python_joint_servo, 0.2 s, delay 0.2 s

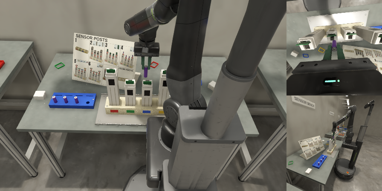R joints -36 15 111 0 54 36, 362 140 310, 0 0 -100, 0 100 0, 17. Torso joints 499. Base. Camera -431 152 926, 70 0 -72, 2 -100 2
arm.servo_j([-0.628, 0.268, 1.937, 0.005, 0.934, 0.627])
arm.gripper.move(0.017)
torso.move(0.499)
base.move(0.000, 0.000, 0.000)

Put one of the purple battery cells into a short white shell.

arm.servo_j([-0.616, 0.287, 1.985, 0.003, 0.871, 0.616])
arm.gripper.move(0.009)
